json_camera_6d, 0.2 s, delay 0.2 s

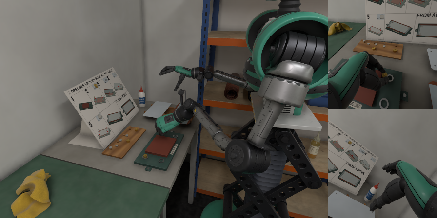R 27 -152 1196, -68 55 49, -68 -72 -12, 96, tips 15 -12 123, 21 106 124, 4 106 125, -13 107 122, -28 104 102. L -10 100 1035, -13 56 82, 97 -10 22, 4, tips 16 -33 124, 16 -59 126, 7 -45 64, -10 -42 57, -22 -42 52. Base. Camera 579, -1 -90 -43
{"right": {"position": [0.027, -0.152, 1.196], "rotation": [-0.286, 0.412, -0.865, -0.679, -0.724, -0.120], "gripper": 0.096, "thumb": [0.015, -0.012, 0.123], "index": [0.021, 0.106, 0.124], "middle": [0.004, 0.106, 0.125], "ring": [-0.013, 0.107, 0.122], "little": [-0.028, 0.104, 0.102]}, "left": {"position": [-0.010, 0.100, 1.035], "rotation": [-0.210, -0.819, 0.533, 0.969, -0.103, 0.224], "gripper": 0.004, "thumb": [0.016, -0.033, 0.124], "index": [0.016, -0.059, 0.126], "middle": [0.007, -0.045, 0.064], "ring": [-0.010, -0.042, 0.057], "little": [-0.022, -0.042, 0.052]}, "base": [0.000, 0.000, 0.000]}

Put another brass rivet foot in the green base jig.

{"right": {"position": [0.026, -0.152, 1.196], "rotation": [-0.286, 0.412, -0.865, -0.679, -0.724, -0.120], "gripper": 0.096, "thumb": [0.015, -0.012, 0.123], "index": [0.021, 0.106, 0.124], "middle": [0.004, 0.106, 0.125], "ring": [-0.013, 0.107, 0.122], "little": [-0.028, 0.104, 0.102]}, "left": {"position": [-0.008, 0.100, 1.036], "rotation": [-0.207, -0.820, 0.534, 0.970, -0.102, 0.219], "gripper": 0.000, "thumb": [0.017, -0.038, 0.123], "index": [0.017, -0.053, 0.124], "middle": [0.007, -0.044, 0.065], "ring": [-0.010, -0.042, 0.058], "little": [-0.021, -0.041, 0.053]}, "base": [0.000, 0.000, 0.000]}
